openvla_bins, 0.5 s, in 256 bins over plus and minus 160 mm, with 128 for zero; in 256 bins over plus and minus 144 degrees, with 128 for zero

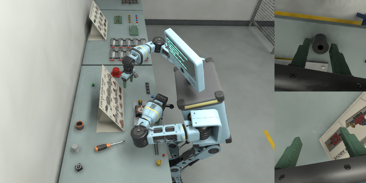R -70 -62 1675, -4 71 70, -56 57 -60, 76. L 146 204 1548, -4 71 70, -5 70 -71, 38. Base. Camera 1260, 4 -71 -70

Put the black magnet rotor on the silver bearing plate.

128 128 128 128 128 128 176 128 132 132 128 128 128 47 128 128 128
